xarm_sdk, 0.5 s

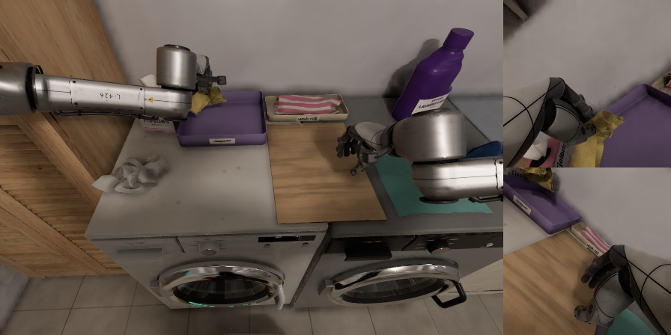R 545 -243 102, 9 2 -100, 98 20 10, 39, tips 14 23 134, 25 79 135, 6 78 135, -11 79 131. L 778 134 160, 35 0 -94, -94 -1 -35, 0, tips 18 -45 133, 26 -62 136, 7 -62 135, -11 -55 131. Base. Head 0 49. Camera 134 -1 551, 66 0 -75, 0 -100 0
right.set_servo_cartesian([544.6, -243.1, 101.7, 174.4, -0.2, 101.5])
right.set_gripper_position(323)
right.move_thumb(14.0, 22.9, 134.2)
right.move_index(25.0, 78.9, 135.4)
right.move_middle(6.3, 78.3, 135.3)
right.move_ring(-11.0, 79.2, 131.3)
left.set_servo_cartesian([778.4, 134.2, 160.3, -159.3, -0.1, -89.5])
left.set_gripper_position(0)
left.move_thumb(17.8, -45.4, 132.8)
left.move_index(25.7, -61.5, 135.7)
left.move_middle(6.8, -61.5, 135.5)
left.move_ring(-11.2, -55.0, 131.4)
base.move(0.0, 0.0, 0.0)
head.move(0.0, 48.8)

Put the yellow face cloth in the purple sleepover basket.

right.set_servo_cartesian([544.6, -243.0, 101.8, 174.4, -0.2, 101.5])
right.set_gripper_position(324)
right.move_thumb(14.2, 23.0, 134.1)
right.move_index(24.9, 78.3, 135.4)
right.move_ring(-11.0, 78.9, 131.3)
left.set_servo_cartesian([842.4, 153.5, 142.4, -157.8, 0.1, -89.6])
left.move_thumb(18.8, -60.5, 126.8)
left.move_index(23.2, -49.2, 130.7)
left.move_middle(6.4, -54.8, 132.5)
left.move_ring(-11.2, -55.6, 131.4)
